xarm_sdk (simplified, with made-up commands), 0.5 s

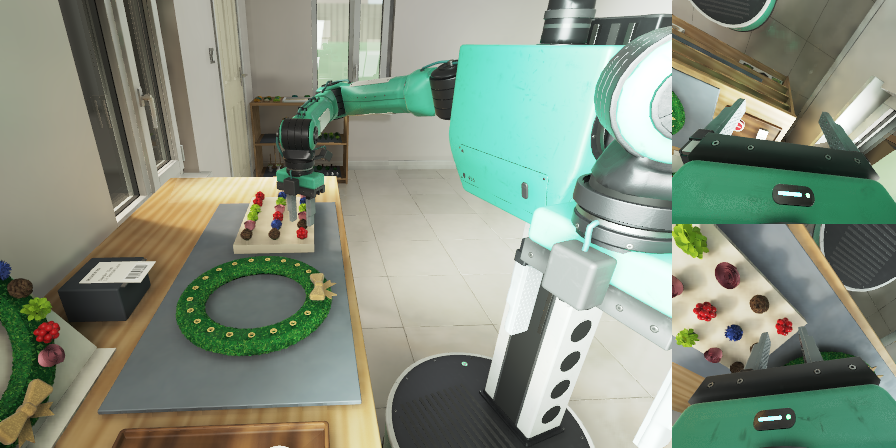R 451 -293 90, 0 0 -100, -62 79 0, 42. L 417 401 253, 0 0 -100, 0 100 0, 110. Base. Camera 677 544 485, -32 -84 -43, -94 35 1
right.set_servo_cartesian([450.7, -293.1, 89.7, 179.9, -0.1, -142.0])
right.set_gripper_position(323)
left.set_servo_cartesian([416.7, 401.1, 252.7, 180.0, -0.1, -180.0])
left.set_gripper_position(850)
base.move(0.0, 0.0, 0.0)

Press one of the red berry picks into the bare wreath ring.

right.set_servo_cartesian([449.7, -294.2, 55.5, 179.8, 0.0, -142.0])
base.move(0.3, 0.0, 0.0)
